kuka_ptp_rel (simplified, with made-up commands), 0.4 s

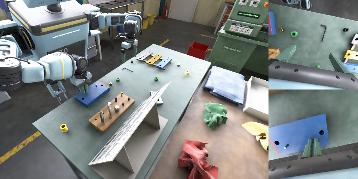R joints 117 25 -111 128 -97 73 100, 325 -79 50, 0 -2 -100, 5 -100 2, 7. L joints 107 67 -81 129 93 -96 63, 372 289 152, 0 0 -100, 0 100 0, 110. Torso joints 456. Base. Camera 944 -408 660, -44 60 -67, 78 62 4

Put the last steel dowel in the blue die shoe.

R: PTP_REL {A1 -0.31, A2 -0.22, A3 -0.18, A4 -0.10, A5 -0.40, A6 -0.10, A7 0.23}
R: GRIP(0.0)
